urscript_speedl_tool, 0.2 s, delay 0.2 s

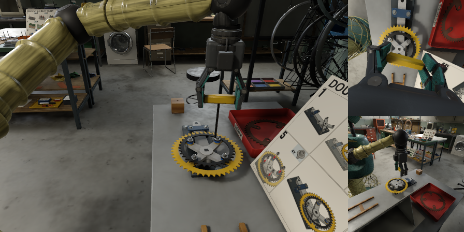R 115 240 516, 0 100 0, 99 0 -12, 79. Base. Camera 1312, 0 48 87, 100 0 0

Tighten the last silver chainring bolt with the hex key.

speedl(in_tool([-0.023, -0.033, -0.004, -0.01, 0.01, -1.95]), a=5)
rq_move(98)
set_base([0.000, 0.000, 0.00])
